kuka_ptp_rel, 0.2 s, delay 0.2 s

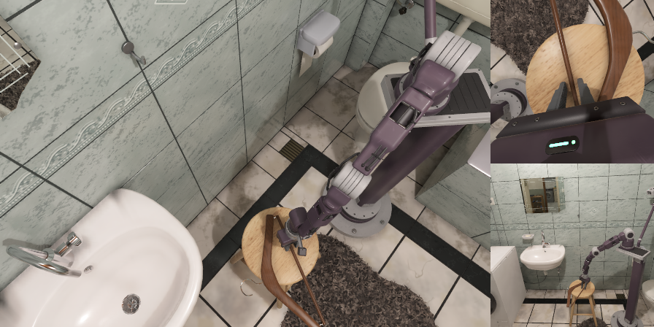R joints -45 117 -6 42 37 17 -95, 420 271 470, 2 16 -99, 95 31 7, 26. Camera 559 467 1658, 1 -41 -91, -100 5 -3

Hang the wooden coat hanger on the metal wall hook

PTP_REL {A1 -0.68, A2 0.25, A3 -0.83, A4 -0.50, A5 -0.20, A6 0.39, A7 1.32}
GRIP(0.3)
